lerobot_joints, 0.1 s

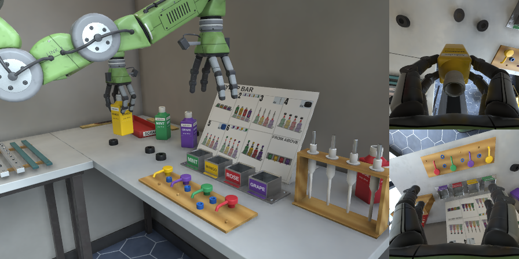R joints 12 18 82 18 105 165 11, 568 -304 1101, 0 0 -100, 16 99 0, 126, tips 18 -74 147, 18 74 147, -18 74 147, -18 -74 147. L joints -9 -11 82 45 112 158 -138, 506 134 1001, 0 0 -100, 21 -98 0, 50, tips 18 33 146, 18 -33 146, -18 -33 146, -18 33 146. Torso joints 748. Base. Camera 30 -917 1220, 59 76 -27, 78 -62 -3
{"right_j1.pos": 12.3, "right_j2.pos": 18.1, "right_j3.pos": 82.3, "right_j4.pos": 18.1, "right_j5.pos": 104.6, "right_j6.pos": 165.1, "right_j7.pos": 11.3, "right_grip.pos": 100, "right_thumb_x.pos": 18.4, "right_thumb_y.pos": -73.8, "right_thumb_z.pos": 146.7, "right_index_x.pos": 18.4, "right_index_y.pos": 73.6, "right_index_z.pos": 146.7, "right_middle_x.pos": -18.4, "right_middle_y.pos": 73.6, "right_middle_z.pos": 146.7, "right_ring_x.pos": -18.4, "right_ring_y.pos": -73.7, "right_ring_z.pos": 146.7, "left_j1.pos": -8.5, "left_j2.pos": -11.1, "left_j3.pos": 82.5, "left_j4.pos": 45.1, "left_j5.pos": 111.5, "left_j6.pos": 157.7, "left_j7.pos": -137.8, "left_grip.pos": 39, "left_thumb_x.pos": 18.4, "left_thumb_y.pos": 33.1, "left_thumb_z.pos": 146.1, "left_index_x.pos": 18.4, "left_index_y.pos": -32.7, "left_index_z.pos": 146.1, "left_middle_x.pos": -18.4, "left_middle_y.pos": -32.9, "left_middle_z.pos": 146.1, "left_ring_x.pos": -18.4, "left_ring_y.pos": 32.9, "left_ring_z.pos": 146.0, "t1.pos": 748.2, "forward.pos": 0.0, "left.pos": 0.0, "turn_left.pos": 0.0}

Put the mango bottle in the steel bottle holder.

{"right_j1.pos": 12.4, "right_j2.pos": 18.3, "right_j3.pos": 81.8, "right_j4.pos": 18.2, "right_j5.pos": 104.7, "right_j6.pos": 165.0, "right_j7.pos": 11.3, "right_grip.pos": 100, "right_thumb_x.pos": 18.4, "right_thumb_y.pos": -73.8, "right_thumb_z.pos": 146.7, "right_index_x.pos": 18.4, "right_index_y.pos": 73.6, "right_index_z.pos": 146.7, "right_middle_x.pos": -18.4, "right_middle_y.pos": 73.6, "right_middle_z.pos": 146.7, "right_ring_x.pos": -18.4, "right_ring_y.pos": -73.6, "right_ring_z.pos": 146.7, "left_j1.pos": -8.7, "left_j2.pos": -10.8, "left_j3.pos": 82.3, "left_j4.pos": 44.9, "left_j5.pos": 111.5, "left_j6.pos": 157.7, "left_j7.pos": -137.7, "left_grip.pos": 27, "left_thumb_x.pos": 18.4, "left_thumb_y.pos": 12.8, "left_thumb_z.pos": 140.9, "left_index_x.pos": 18.4, "left_index_y.pos": -2.7, "left_index_z.pos": 137.1, "left_middle_x.pos": -18.4, "left_middle_y.pos": -2.9, "left_middle_z.pos": 137.1, "left_ring_x.pos": -18.4, "left_ring_y.pos": 3.8, "left_ring_z.pos": 137.0, "t1.pos": 748.2, "forward.pos": 1.7, "left.pos": -2.9, "turn_left.pos": 0.0}
